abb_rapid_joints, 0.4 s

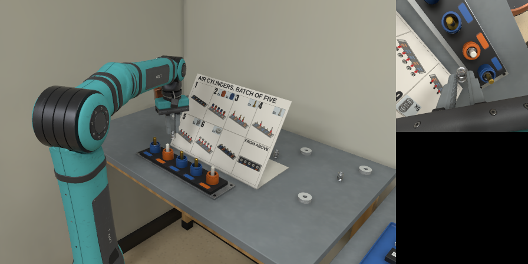R joints -51 -8 108 0 81 -39, 382 392 113, 0 -1 -100, -100 0 0, 19. Base. Camera 12 -708 664, 35 83 -43, 92 -39 1
MoveAbsJ [-50.8,-8.2,107.8,-0.3,81.0,-39.2], vmax, fine, tool0;
g_MoveTo 19.2;
Set_base [0.0,0.0,0.0];

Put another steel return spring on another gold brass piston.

MoveAbsJ [-43.1,-15.0,113.4,0.0,81.5,-46.9], vmax, fine, tool0;
g_MoveTo 10.1;
